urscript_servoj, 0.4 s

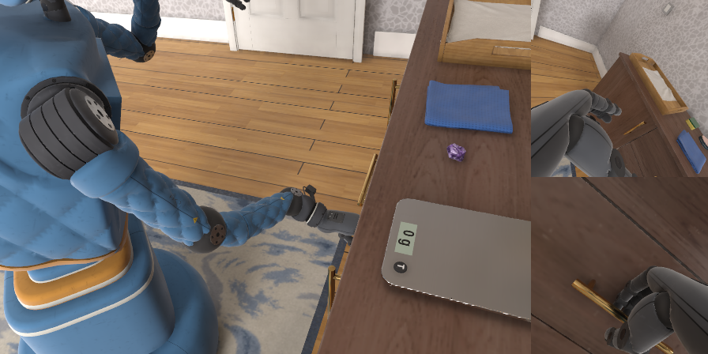R joints 42 1 -34 50 -58 -65 104, 678 -247 70, 34 -34 -88, 62 -62 48, 20, tips 17 29 123, 25 66 124, 6 64 125, -14 64 121. L joints 58 38 0 141 60 -96 113, 552 190 606, 33 -88 -35, -84 -44 31, 96, tips 17 13 122, 29 -106 124, 6 -107 125, -18 -107 121. Torso joints 105. Camera 238 -830 950, 24 71 -66, 91 -40 -9
servoj([0.7334, 0.0221, -0.5951, 0.8747, -1.0171, -1.1399, 1.8110]) # right
rq_move(202) # right
set_thumb([0.017, 0.029, 0.123]) # right
set_index([0.025, 0.066, 0.124]) # right
set_middle([0.006, 0.064, 0.125]) # right
set_ring([-0.014, 0.064, 0.121]) # right
servoj([1.0075, 0.6574, -0.0036, 2.4650, 1.0400, -1.6779, 1.9782]) # left
rq_move(0) # left
set_thumb([0.017, 0.013, 0.122]) # left
set_index([0.029, -0.106, 0.124]) # left
set_middle([0.006, -0.107, 0.125]) # left
set_ring([-0.018, -0.107, 0.121]) # left
set_torso([0.105])

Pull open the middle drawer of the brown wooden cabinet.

servoj([0.7196, 0.0158, -0.5994, 0.8914, -1.0234, -1.1529, 1.8096]) # right
rq_move(238) # right
set_thumb([0.017, 0.035, 0.123]) # right
set_index([0.025, 0.059, 0.124]) # right
set_middle([0.006, 0.054, 0.125]) # right
set_ring([-0.014, 0.056, 0.121]) # right
